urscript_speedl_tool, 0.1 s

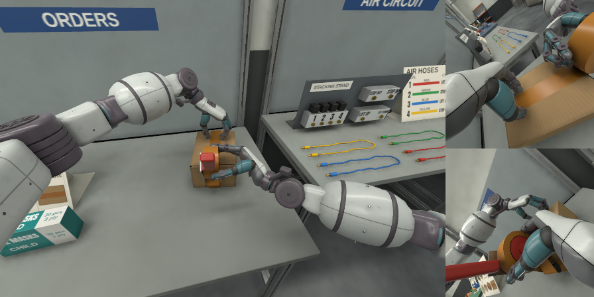R -23 389 437, -100 0 -2, -2 -10 100, 107, tips 21 -11 153, 30 119 157, 6 113 155. L -33 423 639, -1 100 1, -100 -1 1, 42, tips 20 -27 153, 30 -90 154, 6 -89 154. Base. Head 0 38. Camera 568, 0 61 79, 100 0 0

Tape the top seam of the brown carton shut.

speedl(in_tool([0.011, -0.010, 0.003, 0.01, 0.00, -0.05]), a=5) # right
rq_move(59) # right
set_thumb([0.000, 0.000, 0.000]) # right
set_index([0.000, 0.000, 0.000]) # right
set_middle([0.000, 0.000, 0.000]) # right
speedl(in_tool([0.000, 0.000, 0.000, 0.00, 0.00, 0.00]), a=5) # left
rq_move(165) # left
set_thumb([0.000, 0.000, 0.000]) # left
set_index([0.000, 0.000, 0.000]) # left
set_middle([0.000, 0.000, 0.000]) # left
set_base([0.000, 0.000, 0.00])
set_head([0.00, 0.00])
